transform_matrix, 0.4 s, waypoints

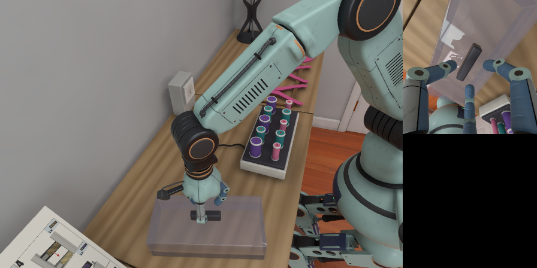R 368 325 131, 0 0 -100, 29 -96 0, 50, tips 0 -33 147, 29 17 147, -28 16 147. Base. Camera 193 627 716, 34 -64 -69, -92 -39 -9
matrix: 0.958 0.287 -0.002 0.368 0.287 -0.958 -0.004 0.325 -0.003 0.004 -1.000 0.131; gripper: 0.050; thumb: 0.000 -0.033 0.147; index: 0.029 0.017 0.147; middle: -0.028 0.016 0.147
base: 0.000 0.000 0.000

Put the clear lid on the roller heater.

matrix: 0.946 0.324 -0.001 0.369 0.324 -0.946 -0.003 0.327 -0.002 0.003 -1.000 0.109; gripper: 0.033; thumb: 0.000 -0.027 0.145; index: 0.022 0.013 0.145; middle: -0.023 0.013 0.145
